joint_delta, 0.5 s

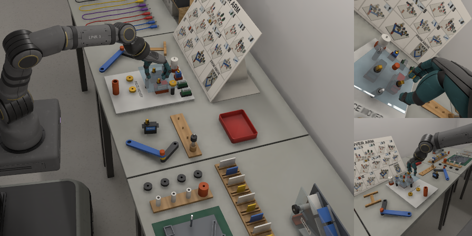R joints 57 19 78 103 -43 43 40, 525 78 89, 0 0 -100, 100 -2 0, 36, tips 13 15 105, 18 63 105, 3 63 105. Torso joints 346. Camera 353 -1159 1134, 14 69 -71, 99 -16 4

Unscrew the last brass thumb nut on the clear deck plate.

R247535304401372659813501t500500500i500500500m500500500
